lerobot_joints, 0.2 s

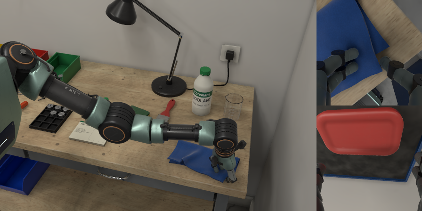R joints 46 -5 87 -14 -112 -95, 654 -238 203, 34 -15 -93, 2 99 -15, 126, tips 0 -75 146, 12 74 147, -12 74 147. L joints 49 10 45 -7 -89 125, 665 390 20, 8 24 -97, 68 -72 -12, 31, tips 0 24 145, 12 -24 146, -12 -24 147. Torso joints 783. Camera 639 -389 877, -21 77 -61, 96 27 1
{"right_j1.pos": 45.6, "right_j2.pos": -5.2, "right_j3.pos": 87.0, "right_j4.pos": -14.2, "right_j5.pos": -112.2, "right_j6.pos": -94.7, "right_grip.pos": 100, "right_thumb_x.pos": 0.0, "right_thumb_y.pos": -74.9, "right_thumb_z.pos": 145.6, "right_index_x.pos": 11.5, "right_index_y.pos": 73.6, "right_index_z.pos": 146.7, "right_middle_x.pos": -11.5, "right_middle_y.pos": 73.6, "right_middle_z.pos": 146.7, "left_j1.pos": 49.5, "left_j2.pos": 9.8, "left_j3.pos": 45.3, "left_j4.pos": -6.9, "left_j5.pos": -88.7, "left_j6.pos": 125.2, "left_grip.pos": 25, "left_thumb_x.pos": 0.0, "left_thumb_y.pos": 24.5, "left_thumb_z.pos": 145.3, "left_index_x.pos": 11.5, "left_index_y.pos": -23.6, "left_index_z.pos": 146.5, "left_middle_x.pos": -11.5, "left_middle_y.pos": -24.1, "left_middle_z.pos": 146.8, "t1.pos": 783.4}

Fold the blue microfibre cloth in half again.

{"right_j1.pos": 45.7, "right_j2.pos": -5.3, "right_j3.pos": 86.8, "right_j4.pos": -14.2, "right_j5.pos": -112.1, "right_j6.pos": -94.7, "right_grip.pos": 100, "right_thumb_x.pos": 0.0, "right_thumb_y.pos": -74.9, "right_thumb_z.pos": 145.6, "right_index_x.pos": 11.5, "right_index_y.pos": 73.6, "right_index_z.pos": 146.8, "right_middle_x.pos": -11.5, "right_middle_y.pos": 73.6, "right_middle_z.pos": 146.8, "left_j1.pos": 48.9, "left_j2.pos": 10.1, "left_j3.pos": 45.8, "left_j4.pos": -6.4, "left_j5.pos": -88.8, "left_j6.pos": 123.5, "left_grip.pos": 17, "left_thumb_x.pos": 0.0, "left_thumb_y.pos": 19.5, "left_thumb_z.pos": 145.3, "left_index_x.pos": 11.5, "left_index_y.pos": -18.6, "left_index_z.pos": 146.4, "left_middle_x.pos": -11.5, "left_middle_y.pos": -18.1, "left_middle_z.pos": 146.8, "t1.pos": 783.2}
